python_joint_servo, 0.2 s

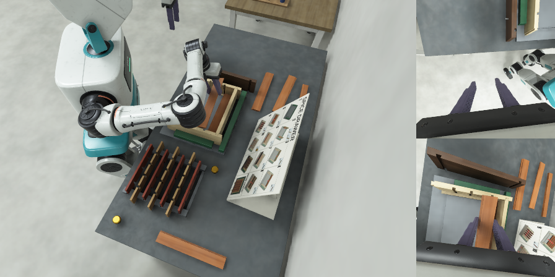R joints 106 15 -99 101 -94 81 24, 474 -9 120, 30 0 -95, 84 -47 26, 41. L joints 99 84 -75 117 102 -111 10, 341 402 186, 0 0 -100, -42 -91 0, 56. Torso joints 357. Base. Camera 326 -767 1021, 8 50 -86, 99 -15 0
right.servo_j([1.844, 0.268, -1.725, 1.762, -1.632, 1.412, 0.425])
right.gripper.move(0.041)
left.servo_j([1.722, 1.460, -1.304, 2.035, 1.784, -1.935, 0.181])
left.gripper.move(0.056)
torso.move(0.357)
base.move(0.000, 0.000, 0.000)

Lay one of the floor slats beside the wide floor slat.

right.servo_j([1.835, 0.267, -1.733, 1.765, -1.643, 1.405, 0.431])
right.gripper.move(0.031)
